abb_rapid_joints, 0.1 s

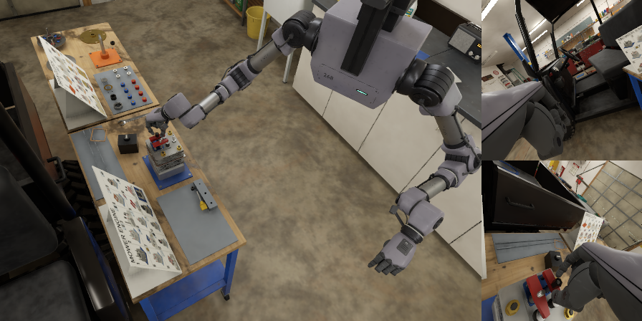R joints 1 35 92 -2 -87 82, 414 -581 217, -1 0 -100, 17 -99 0, 12, tips 15 28 124, 22 66 126, 5 44 74, -11 40 65, -27 38 59. L joints -25 42 124 23 -36 24, 436 359 280, 32 -14 -94, -94 9 -34, 0, tips 21 -44 80, 20 -47 125, 5 -44 74, -11 -40 66, -27 -37 60. Torso joints 676. Base. Camera 1036 167 1256, -55 -30 -78, -57 81 9
T_ROB_R: MoveAbsJ [0.7,34.6,92.0,-2.1,-87.1,81.7], vmax, fine, tool0;
T_ROB_R: g_MoveTo 11.6;
T_ROB_R: Set_thumb [14.6,28.0,124.1];
T_ROB_R: Set_index [22.1,65.8,125.9];
T_ROB_R: Set_middle [5.0,43.6,73.5];
T_ROB_R: Set_ring [-11.3,40.0,65.4];
T_ROB_R: Set_little [-27.1,37.6,58.6];
T_ROB_L: MoveAbsJ [-24.6,41.8,123.8,22.9,-36.0,24.4], vmax, fine, tool0;
T_ROB_L: g_MoveTo 0.0;
T_ROB_L: Set_thumb [21.1,-44.3,80.3];
T_ROB_L: Set_index [20.4,-47.4,124.6];
T_ROB_L: Set_middle [5.0,-43.5,74.1];
T_ROB_L: Set_ring [-11.3,-40.2,66.1];
T_ROB_L: Set_little [-26.9,-37.2,59.9];
Set_torso [675.9];
Set_base [0.0,0.0,0.0];

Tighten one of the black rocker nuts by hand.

T_ROB_R: MoveAbsJ [-3.6,38.3,94.9,2.5,-80.4,75.8], vmax, fine, tool0;
T_ROB_R: Set_thumb [14.7,27.9,124.2];
T_ROB_R: Set_index [21.7,65.9,125.9];
T_ROB_R: Set_middle [5.0,43.5,73.8];
T_ROB_R: Set_ring [-11.4,40.0,65.6];
T_ROB_R: Set_little [-27.1,37.6,58.8];
T_ROB_L: MoveAbsJ [-24.6,41.7,123.8,22.9,-36.0,24.3], vmax, fine, tool0;
T_ROB_L: Set_thumb [21.1,-44.8,80.7];
T_ROB_L: Set_index [20.5,-47.3,125.0];
T_ROB_L: Set_middle [5.0,-43.5,74.0];
T_ROB_L: Set_ring [-11.3,-40.2,66.0];
T_ROB_L: Set_little [-27.0,-37.2,59.8];
Set_base [0.2,-0.1,0.0];
